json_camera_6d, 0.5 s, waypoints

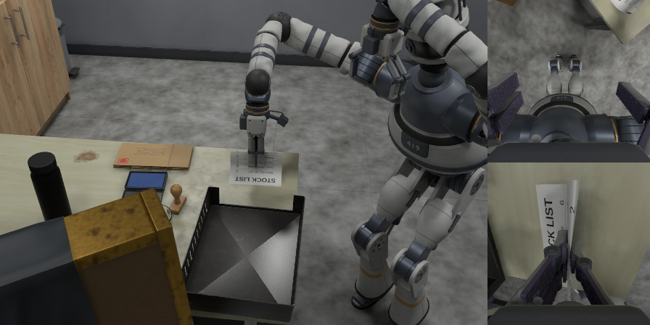R 36 -5 1500, -1 90 43, 9 -43 90, 2. L 311 -183 1261, 0 79 61, -62 -48 62, 120. Camera 962, 0 -79 -61
{"right": {"position": [0.036, -0.005, 1.500], "rotation": [-0.996, -0.045, 0.077, 0.088, -0.429, 0.899], "gripper": 0.002}, "left": {"position": [0.311, -0.183, 1.261], "rotation": [-0.781, 0.384, -0.492, -0.625, -0.480, 0.616], "gripper": 0.120}}

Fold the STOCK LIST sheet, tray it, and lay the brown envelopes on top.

{"right": {"position": [0.035, -0.005, 1.498], "rotation": [-0.996, -0.055, 0.068, 0.087, -0.542, 0.836], "gripper": 0.040}, "left": {"position": [0.311, -0.183, 1.261], "rotation": [-0.781, 0.384, -0.492, -0.625, -0.480, 0.616], "gripper": 0.120}}
